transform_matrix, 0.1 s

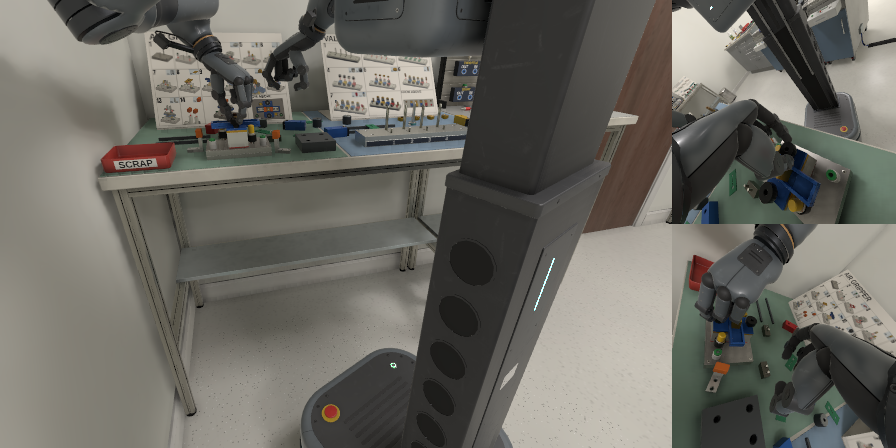R 511 -28 987, 1 1 -100, 89 46 1, 21, tips 17 21 108, 26 72 109, 6 44 75, -13 40 67. L 496 126 943, -1 0 -100, 85 52 -1, 6, tips 13 -31 122, 25 -63 124, 6 -44 66, -13 -41 59. Base. Camera -277 454 1104, 68 -56 -48, -63 -78 1
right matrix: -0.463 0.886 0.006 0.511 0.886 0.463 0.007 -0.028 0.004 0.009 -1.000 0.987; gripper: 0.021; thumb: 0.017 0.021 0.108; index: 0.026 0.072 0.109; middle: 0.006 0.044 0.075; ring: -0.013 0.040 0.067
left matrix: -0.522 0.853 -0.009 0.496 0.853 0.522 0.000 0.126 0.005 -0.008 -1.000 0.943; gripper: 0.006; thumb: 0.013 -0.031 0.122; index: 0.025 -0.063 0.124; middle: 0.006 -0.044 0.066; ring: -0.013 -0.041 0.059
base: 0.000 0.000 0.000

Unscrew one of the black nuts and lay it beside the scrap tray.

right matrix: -0.463 0.886 0.006 0.511 0.886 0.463 0.008 -0.029 0.004 0.009 -1.000 0.987; gripper: 0.020
left matrix: -0.782 0.623 -0.009 0.496 0.623 0.782 -0.003 0.126 0.005 -0.008 -1.000 0.944; gripper: 0.000; thumb: 0.022 -0.063 0.109; index: 0.023 -0.032 0.108; middle: 0.006 -0.044 0.064; ring: -0.013 -0.041 0.057
